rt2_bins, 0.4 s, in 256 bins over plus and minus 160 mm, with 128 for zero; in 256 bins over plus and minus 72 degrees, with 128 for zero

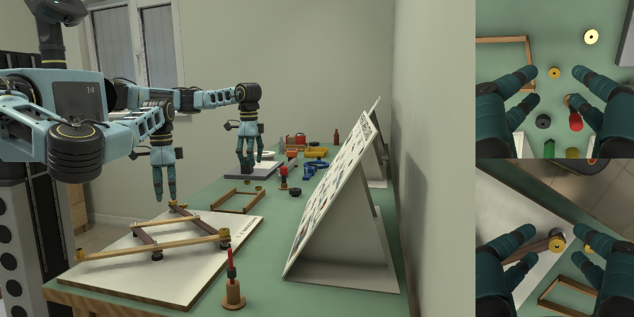R 348 -5 59, 0 0 -100, -38 93 0, 39, tips 19 -28 131, 19 28 131, -19 28 131, -19 -28 131. L 536 261 91, -1 0 -100, 21 98 0, 36, tips 19 26 131, 19 -26 131, -19 -26 131, -19 26 131. Base. Camera 743 -838 326, -22 96 -20, 98 21 -5

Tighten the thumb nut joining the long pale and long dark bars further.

0 136 122 131 128 128 157 165 128 128 128 128 128 128 128 128 128 128 128 128 128 128 128 128 128 128 174 128 128 128 128 128 128 128 128 128 128 128 128 128 128 128
